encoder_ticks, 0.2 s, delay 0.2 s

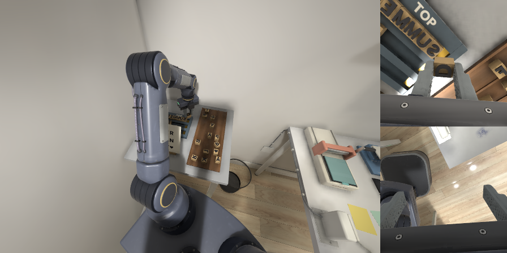R joints 33 -6 16 69 -19 110 -25, 296 -419 1235, 0 0 -100, 0 -100 0, 110. L joints 9 32 -15 88 -13 54 49, 485 388 878, 0 0 -100, 90 -44 0, 27. Torso joints 476. Base. Head 36 52. Camera 33 44 1483, 50 36 -79, 59 -81 0
2423,1976,2229,2829,1837,3304,1767,110,2149,2417,1873,3045,1903,2663,2610,27,476,0,0,2048,2458,2639

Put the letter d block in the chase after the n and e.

2423,1976,2229,2829,1837,3304,1767,110,2145,2387,1815,3091,1928,2639,2755,22,476,0,0,2048,2457,2639
